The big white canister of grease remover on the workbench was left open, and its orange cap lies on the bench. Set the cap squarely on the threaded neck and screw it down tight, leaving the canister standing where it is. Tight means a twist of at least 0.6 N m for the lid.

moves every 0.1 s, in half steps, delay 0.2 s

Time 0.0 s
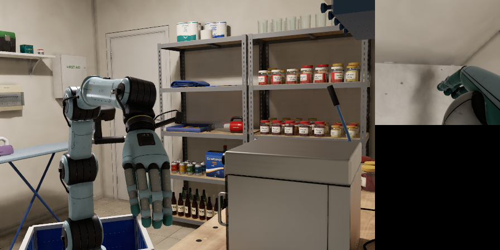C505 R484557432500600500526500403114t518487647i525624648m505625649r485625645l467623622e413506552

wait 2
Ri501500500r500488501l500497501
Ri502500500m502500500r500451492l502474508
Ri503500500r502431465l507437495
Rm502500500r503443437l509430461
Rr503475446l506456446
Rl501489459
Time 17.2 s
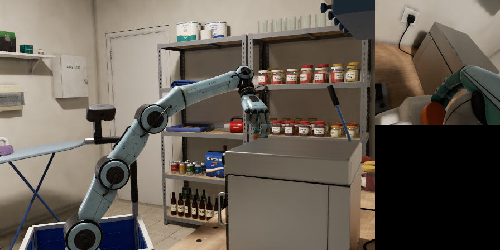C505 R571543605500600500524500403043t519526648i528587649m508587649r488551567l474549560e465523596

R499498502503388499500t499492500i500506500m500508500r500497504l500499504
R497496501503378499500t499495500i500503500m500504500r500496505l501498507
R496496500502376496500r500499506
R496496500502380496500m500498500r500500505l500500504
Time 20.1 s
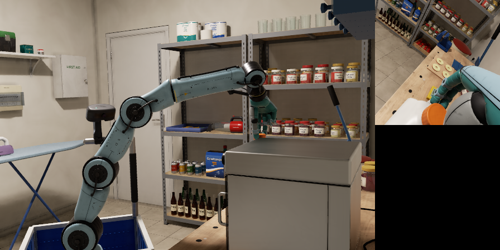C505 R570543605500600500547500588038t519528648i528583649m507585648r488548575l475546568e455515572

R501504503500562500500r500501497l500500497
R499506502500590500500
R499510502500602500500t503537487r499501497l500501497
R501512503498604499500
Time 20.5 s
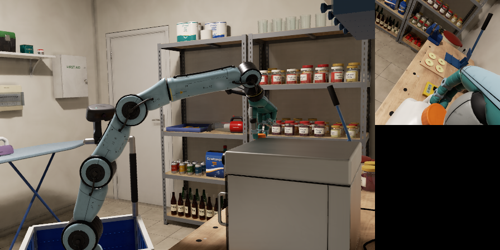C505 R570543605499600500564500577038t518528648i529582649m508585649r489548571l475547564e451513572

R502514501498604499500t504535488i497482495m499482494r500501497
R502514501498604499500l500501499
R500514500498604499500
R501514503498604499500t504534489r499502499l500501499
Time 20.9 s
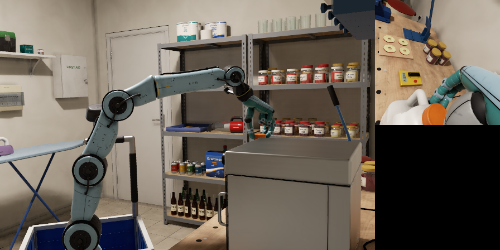C505 R570543606499600501597501525038t517528648i529582649m507585649r488549568l474548561e439509575

R503514504497604501500
R504514505497600501500
R504512505496592503500
R505512503496578503500t509534489m499480493
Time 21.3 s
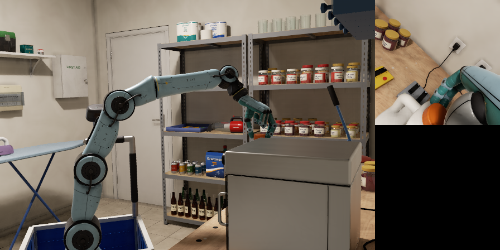C505 R571543606501600502594500465038t516529647i529582649m507586649r488551567l474550560e438509580

R504512500498566504500t513534489
R503512499498554504500t517533489i497484495m498479493
R503512499498544504500t520533490
R501512498498530504500t522533490i497486496
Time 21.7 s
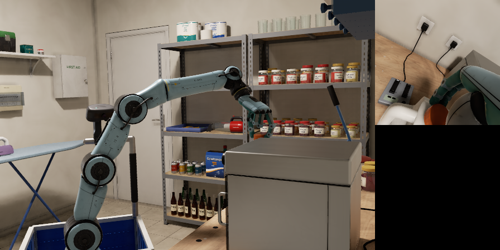C505 R572543607501600501570499428036t507529646i529580649m509587649r488551567l474550560e447513587

Rt523533490
Rt524533489
Rt525533489i497487496
hold
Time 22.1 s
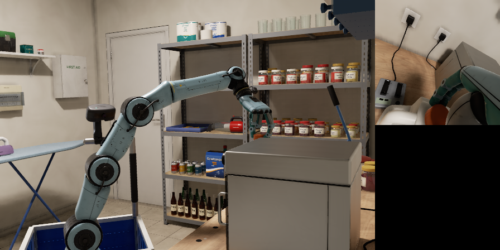C505 R572543606501600499559499420036t507529647i529579648m509587649r488551567l474550560e453516590

Rt520529492i497489497m498482495
R499508502t508512498i499495499m499493498
R499506502502506501500t499500500i501500500m500500501
R499502502t499500500i500501500m500501500
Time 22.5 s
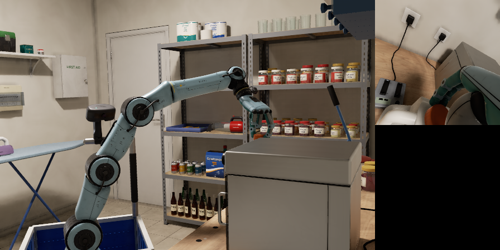C505 R572543606501600499559499420037t509528647i529579648m509587649r488551567l474550560e453516590

R499498502t500499500
R500488500502498501500i499501500m500500499
R498476499502492501500t501498500i500502500m500501500
R498460499500482500500t502493500i500508500m499505500r500499502l500499502
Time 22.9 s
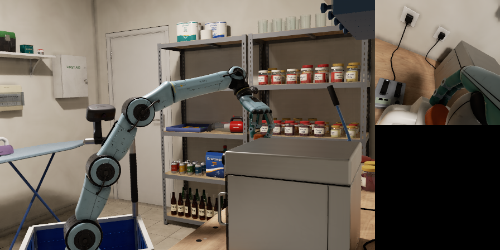C505 R572543607500600500558499418041t508526647i529581649m510589649r488551567l474550560e454516590

R496446500500474500500t506490501i500511500m498510500r500498505l500499504
R476434494500466500500t507490501i499512500m498511500r501496506l501498507
R447424488500462500500t506491501i499511501m499510500r500498507l501499505
R422422482500462500500t504491500i500511500m500509500l500500502
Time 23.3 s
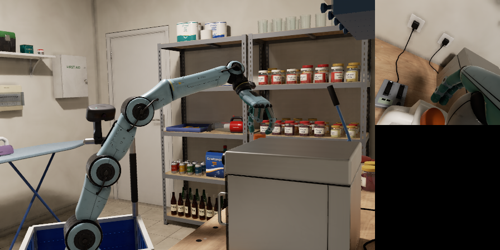C505 R572537607500600500567500426058t512518647i529591649m508597649r488549570l474548563e453516590

R406428480500466500500t502493500i500508500r500501504l500500502
R409440479500470500500i500505500r500500503
R419448482500476500500m500499500l501500502
R447466488500484500500l501500502
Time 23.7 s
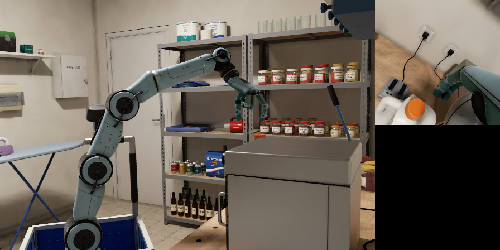C505 R559524604500600499581500442080t517508648i528603649m508607649r488548577l474548568e440510584

R473482495m500497500r500500501
Rl500499501
Rl500499501
hold
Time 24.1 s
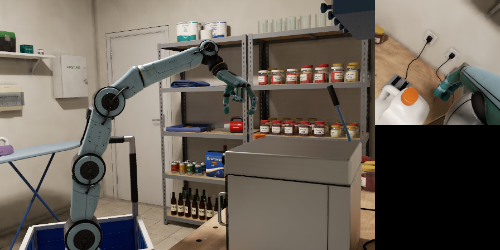C505 R550518602500600499586500450080t517507648i528605649m508605649r488548579l475547570e429506579

hold
hold
hold
hold
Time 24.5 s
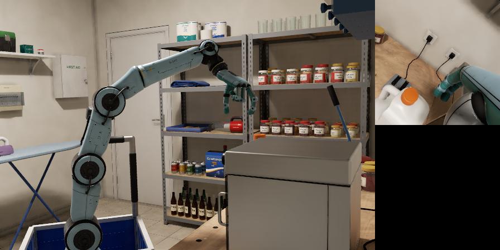C505 R550518602500600499586500450080t517507648i528605649m508605649r488548579l474546571e429506579

hold
hold
hold
hold
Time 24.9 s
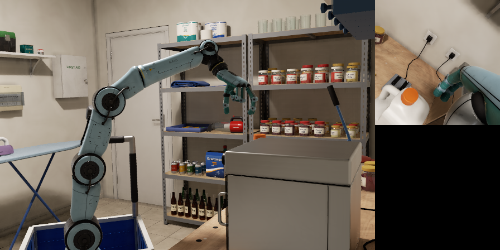C505 R550518602500600499586500450080t517507648i528605649m508605649r488548579l474546571e429506579

done
